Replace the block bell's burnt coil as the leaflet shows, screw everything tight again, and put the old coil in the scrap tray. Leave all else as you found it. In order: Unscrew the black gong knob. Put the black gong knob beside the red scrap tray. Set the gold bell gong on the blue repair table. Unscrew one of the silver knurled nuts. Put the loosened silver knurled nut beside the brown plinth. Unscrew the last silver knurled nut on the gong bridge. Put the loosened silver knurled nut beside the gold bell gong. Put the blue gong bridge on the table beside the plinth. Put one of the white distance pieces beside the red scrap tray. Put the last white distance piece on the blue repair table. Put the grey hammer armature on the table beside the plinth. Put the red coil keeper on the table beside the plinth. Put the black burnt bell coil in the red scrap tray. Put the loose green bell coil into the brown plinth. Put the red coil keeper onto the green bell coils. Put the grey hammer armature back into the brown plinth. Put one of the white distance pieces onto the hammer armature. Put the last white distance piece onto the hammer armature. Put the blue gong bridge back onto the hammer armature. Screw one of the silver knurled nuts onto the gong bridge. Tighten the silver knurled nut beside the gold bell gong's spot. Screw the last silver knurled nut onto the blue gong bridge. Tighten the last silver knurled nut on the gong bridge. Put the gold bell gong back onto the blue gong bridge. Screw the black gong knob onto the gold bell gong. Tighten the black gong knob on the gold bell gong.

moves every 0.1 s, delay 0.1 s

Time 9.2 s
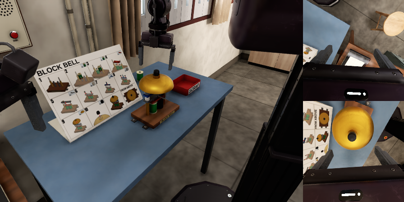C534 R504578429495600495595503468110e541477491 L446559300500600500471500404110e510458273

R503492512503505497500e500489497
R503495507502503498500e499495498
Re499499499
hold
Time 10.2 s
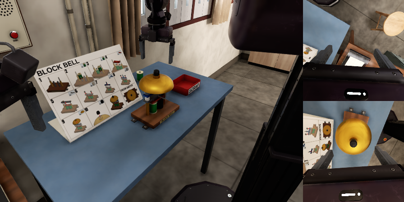C534 R505575434500600500591500459110e541472490 L446559300500600500471500404110e510458273

R502509501500540500460e497510501
R502510501500544501500e498511502
R502510501500545501500e499512503
R502510501500544500460e497512500
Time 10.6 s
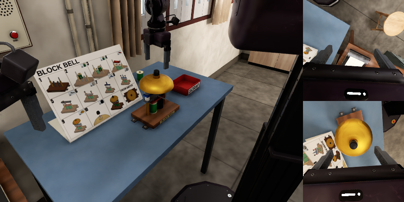C534 R505579434500600500555500416102e541477491 L446559300500600500471500404110e510458273

R502509501500541500460e498511501
R502507500500535500470e499510502
R501504500500521500500e499506501
hold
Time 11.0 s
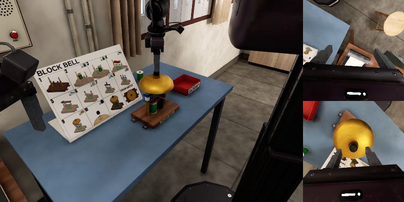C534 R505583434500600500496500400054e540482491 L446559300500600500471500404110e510457273

hold
R502499500500500500500
hold
hold
hold
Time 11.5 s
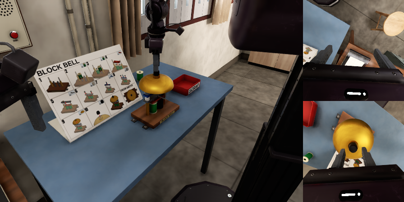C534 R505583434500600500490501400043e540482491 L446559300500600500471500404110e510458273

R501508501
R501515502
R501515502
R501510501
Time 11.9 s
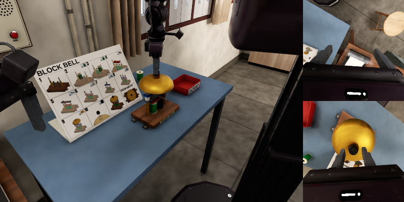C534 R505587435501600501490501400043e539484491 L446559300500600500471500404110e510458273

R501505500
hold
hold
R502499501500500501473
